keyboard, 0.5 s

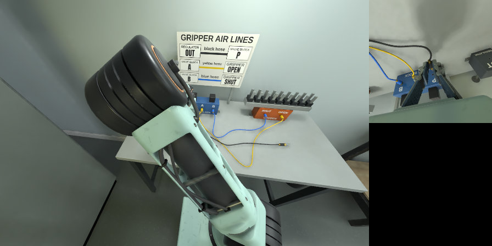R 19 528 561, 8 87 48, -98 -2 20, 14. Base. Camera 607, 0 74 67, 100 0 0

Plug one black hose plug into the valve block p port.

> d1 f13 w15 q3 x13
